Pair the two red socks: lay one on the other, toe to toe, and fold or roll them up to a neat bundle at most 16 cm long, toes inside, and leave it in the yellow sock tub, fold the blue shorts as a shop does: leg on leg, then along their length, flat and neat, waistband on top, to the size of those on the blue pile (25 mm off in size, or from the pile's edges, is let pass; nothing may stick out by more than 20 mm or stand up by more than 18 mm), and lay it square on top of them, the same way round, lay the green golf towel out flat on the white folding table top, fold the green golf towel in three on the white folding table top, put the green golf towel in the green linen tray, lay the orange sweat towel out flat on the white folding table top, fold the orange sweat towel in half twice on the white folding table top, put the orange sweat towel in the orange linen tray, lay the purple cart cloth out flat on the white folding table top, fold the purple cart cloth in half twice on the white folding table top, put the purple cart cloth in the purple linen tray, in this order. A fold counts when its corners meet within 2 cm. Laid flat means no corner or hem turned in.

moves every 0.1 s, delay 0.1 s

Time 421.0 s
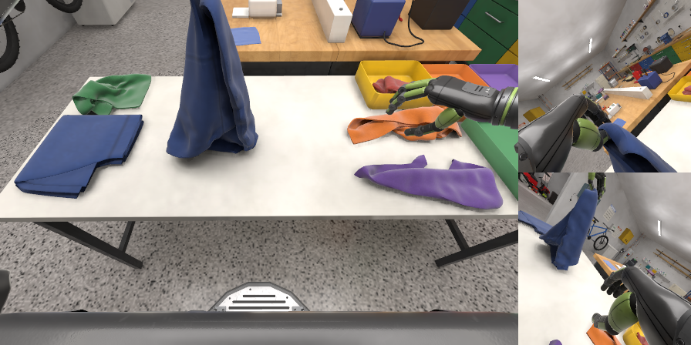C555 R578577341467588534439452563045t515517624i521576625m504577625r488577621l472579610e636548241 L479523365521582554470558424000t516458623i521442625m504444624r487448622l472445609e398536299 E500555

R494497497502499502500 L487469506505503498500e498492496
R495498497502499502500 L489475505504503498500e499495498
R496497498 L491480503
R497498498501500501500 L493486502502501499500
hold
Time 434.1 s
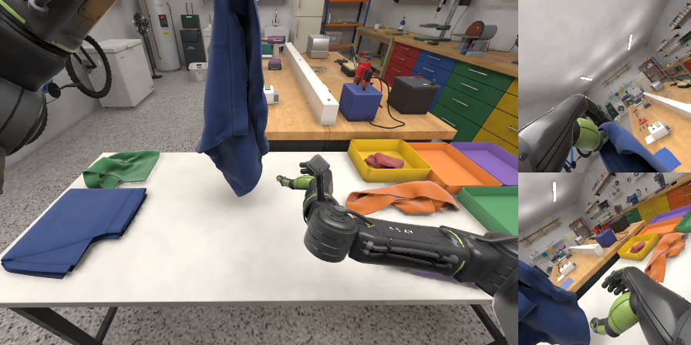C538 R523580355446535576581500558059t515510624i521584625m503584625r487584621l472586610e601580294 L488487385500567574500574433000t516458623i521442625m504444624r487448622l472445609e432517302 E500538

hold
hold
hold
hold
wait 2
R499500501501498501500 L499496498
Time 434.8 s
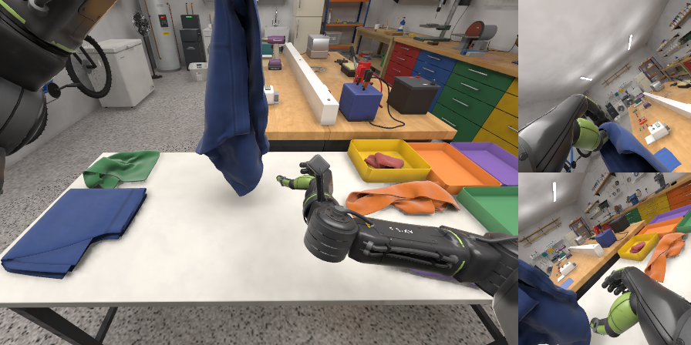C538 R523580355446535576581500558059t515510624i521584625m503584625r487584621l472586610e601580294 L488487385500567574500574433000t516458623i521442625m504444624r487448622l472445609e432517302 E500538

R498502504502496502500e505508492 L499493498
R497504506503493502500e507514488 L500490497501500500500
R496505508504491503500e509516485 L500489497
R496506509504489503500e509516484 L499488497501500500500
R496506510504488504500e509514483 L499486497502500500500
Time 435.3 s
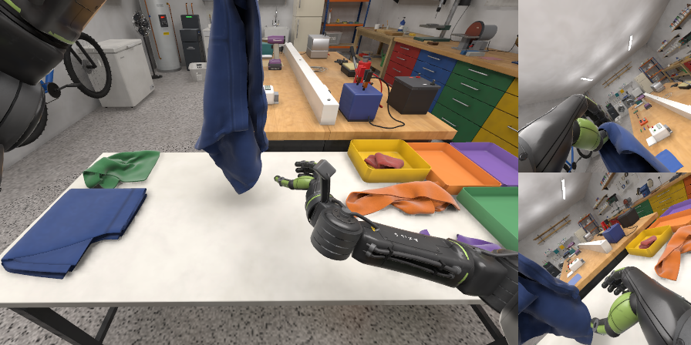C538 R521582358435529571574500567059t515510624i521584625m503584625r487584621l472586610e603585290 L488484385500567575500575433000t516458623i521442625m504444624r487448622l472445609e433515301 E500538

R495507510504488504500e507514484 L499486497
R495507510504488504500e505514485 L499485497502500500500
R495507510504488505500e502514487 L499486497
R495507510504489505500e500513489 L499486496
R495507510503489504500e498513491 L499486496502500500500
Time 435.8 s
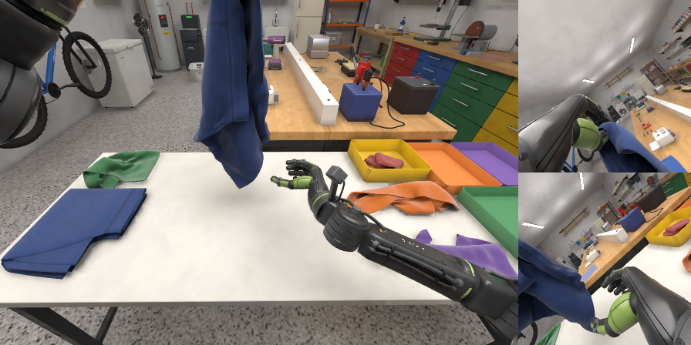C538 R518586364419518556557500582059t515510624i521584625m503584625r487584621l472586610e607592281 L488477384500565576500576435000t516458623i521442625m504444624r487448622l472445609e435512300 E500538

R495507510503488505500e496512493 L498486496
R495507511503488505500e495510496 L498486497
R495506512503488505500e494506500 L499486497502500500500
R495507511502489505500e495501504 L499487496
R495506510502489505500 L498487496
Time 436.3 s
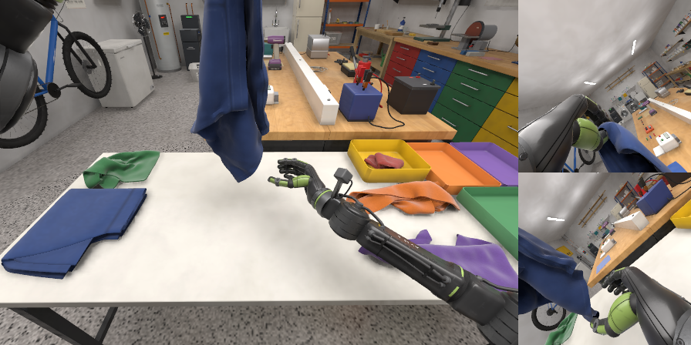C538 R515591370407508537537500593059t515510624i521584625m503584625r487584621l472586610e605598278 L488470383500563578500578437000t516458623i521442625m504444624r487448622l472445609e438509298 E500538

R494506509502490505500 L499487497501500499500
R495505507501492504500 L499489497
R497503505500494502500 L499492497501500500500
R498500503501496501500 L499494497
R498500501501498501500 L498496498501500500500
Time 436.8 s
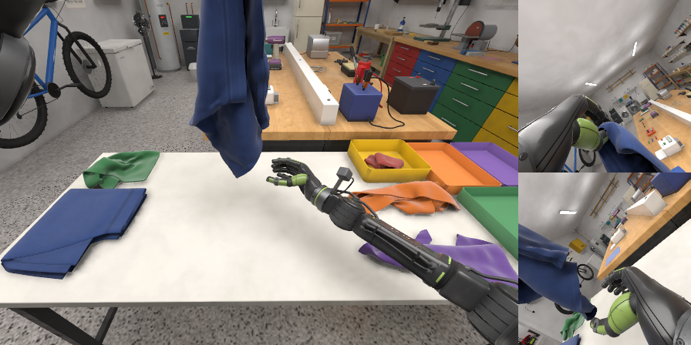C538 R512593374402500521521500598059t515510624i521584625m503584625r487584621l472586610e602597282 L488465383500562578500578438000t516458623i521442625m504444624r487448622l472445609e441506296 E500538

hold
hold
hold
hold
hold
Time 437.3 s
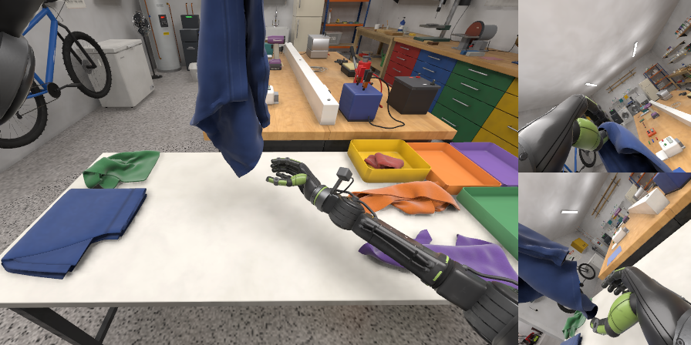C538 R512594374402500521521499598059t515510624i521584625m503584625r487584621l472586610e602597282 L487465383500562579500579438000t516458623i521442625m504444624r487448622l472445609e440506296 E500538

hold
hold
hold
hold
hold
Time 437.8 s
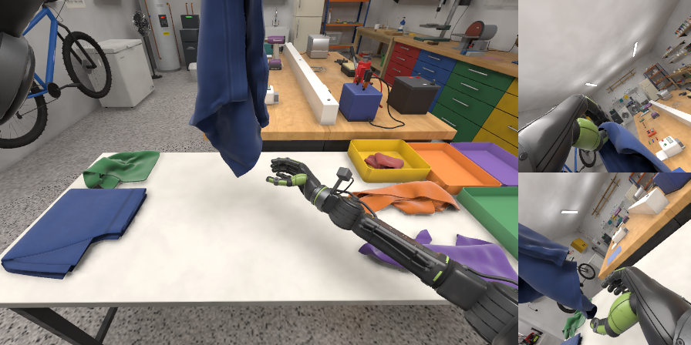C538 R512594374402500521521499598059t515510624i521584625m503584625r487584621l472586610e602597282 L487465383500562579500579438000t516458623i521442625m504444624r487448622l472445609e440506296 E500538

hold
hold
hold
hold
hold
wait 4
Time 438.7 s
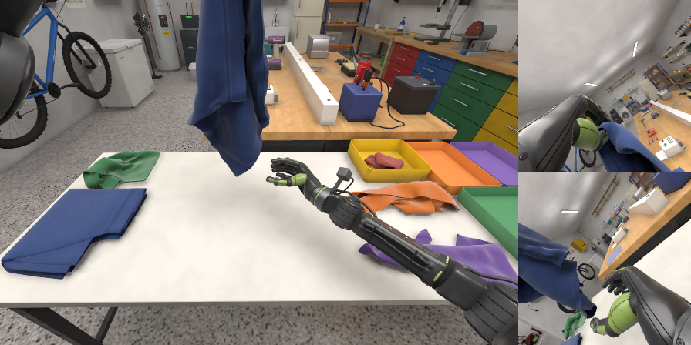C538 R512594374402500521521499598059t515510624i521584625m503584625r487584621l472586610e602597282 L487465383500562579500579438000t516458623i521442625m504444624r487448622l472445609e440506296 E500538

hold
hold
hold
hold
hold
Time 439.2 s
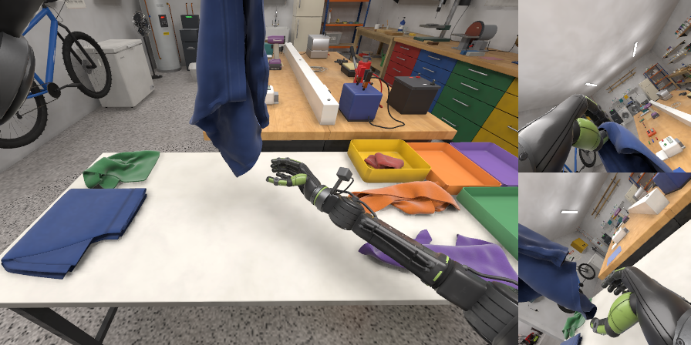C538 R512594374402500521521499598059t515510624i521584625m503584625r487584621l472586610e602597282 L487465383500562579500579438000t516458623i521442625m504444624r487448622l472445609e440506296 E500538

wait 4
R501493495500502500500
R502487491499504499500t500501500i500499500r500499500l500499500
R503480487499506499500m501499500
R504475485500507499500m501500500r500497500l500498500
R504472484500508499500t501505500i499497500m500499500
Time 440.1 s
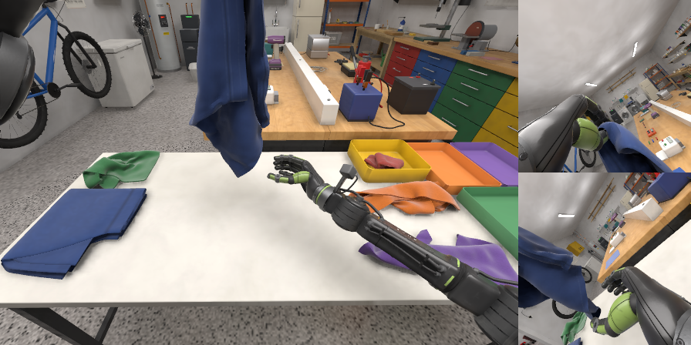C538 R514587371404501528528500596058t515510624i521583625m504584625r487584621l472585610e604596280 L487465383500562579500579438000t516458623i521442625m504444624r487448622l472445609e440506296 E500538

R503469484500509499500t500503500m500496500r500497500l500498500
R502469485500509499500t500504500i500497500m500499500e505492502
R501468487500509499500t500501500m500496500r500498500l500498500
R500468489500508499500t500504500i500498500m500499500
R499467490499508499500t500501500m500497500l500498500
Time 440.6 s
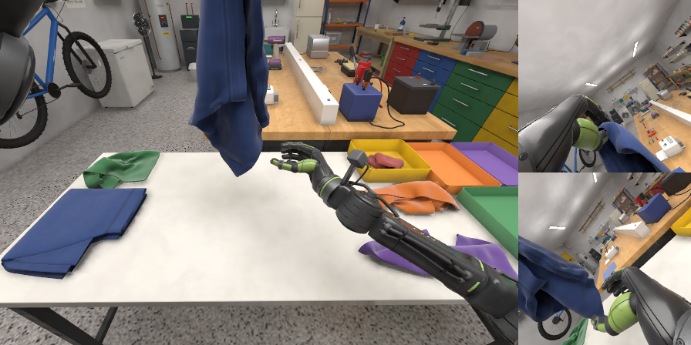C538 R516571364410503544544500590051t515514624i521580625m504580625r487580621l473582610e608593280 L487465383500562579500579438000t516458623i521442625m504444624r487448622l472445609e440506296 E500538

R498468491499508499500t500504500i500498500m500499500r500499500
R497467492500507498500t500499500i500500501r500499500e493486517
R497466493500507498500t500504500i500498500m500499500e491483519
R497466493499507499500t500499500i500499500r500499500l500499500e488484520
R495466494499507499500m500498500r500499500e485483521
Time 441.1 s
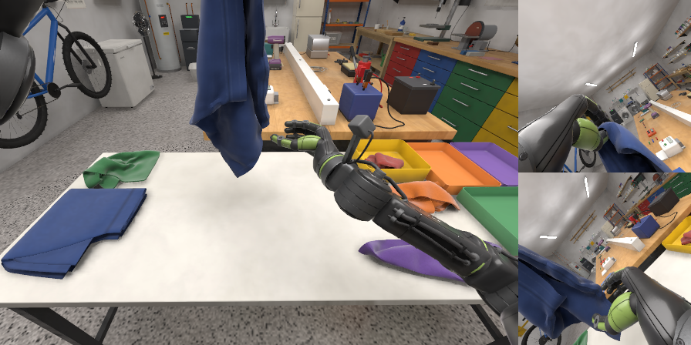C538 R516554361418506556556500583046t515518624i521578625m504579625r487579621l473581610e604587288 L487465383500562579500579438000t516458623i521442625m504444624r487448622l472445609e441506296 E500538

R495467495499507499500t500499500m500499500r500499500e483482521
R495470496499506499500m500499500e483482519 L499498498
R495474497500505499500e485484516 L499499498
R496480498500504499500
R498487498
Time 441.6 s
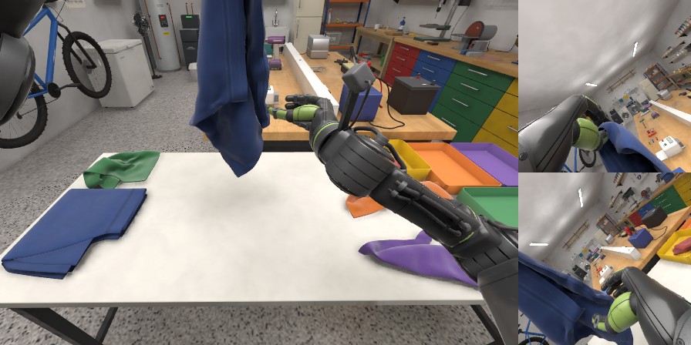C538 R514539359425508565565500576045t515517624i521577625m504577625r487578621l473580610e596577298 L488465383500562579500579438000t516458623i521442625m504444624r487448622l472445609e441506296 E500538

R499493498500501500500
hold
hold
hold
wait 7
R495498499r500499500
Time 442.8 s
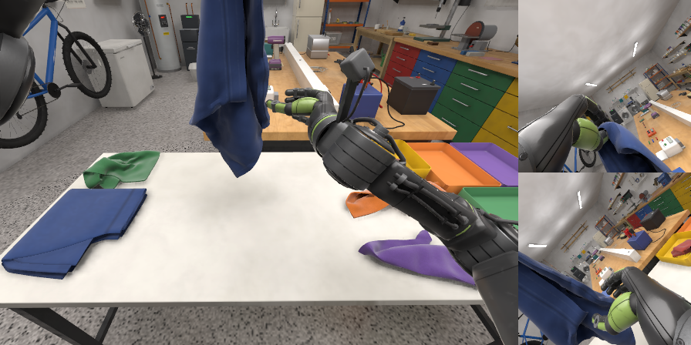C538 R513537359426509566567500575045t515517624i521577625m504577625r487578621l473580610e594575300 L488465383500562579500579438000t516458623i521442625m504444624r487448622l472445609e440506296 E500538

R491498500500499500500t500501500l500499500
R486499500t500506500i500497500m500498500
R484499501500498499500t500501500i500500501m499500500r500499500l500499500
R483498502501497499500t500504500i500498500m500498500
R483498503501497500500t500498500i501500500m500499500l500499500e491498505
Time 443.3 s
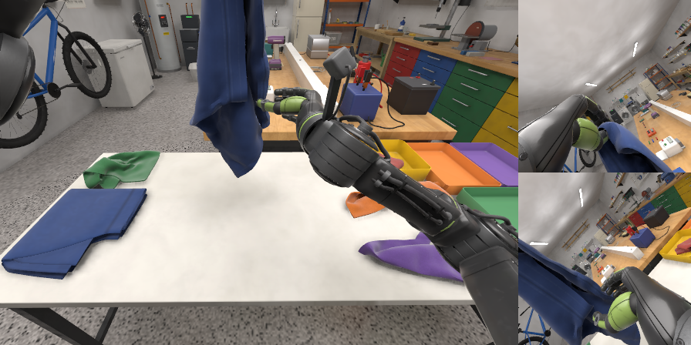C538 R507537360424509564565500576042t515520624i521576626m504576625r488577621l473579610e590575302 L488465383500562579500579438000t516458623i521442625m504444624r487448622l472445609e440506296 E500538

R484499503500496500500i500499500m500499500
R487499505500496500500
R490498505500496500500
R493499506500496500500
R495499508500495500500
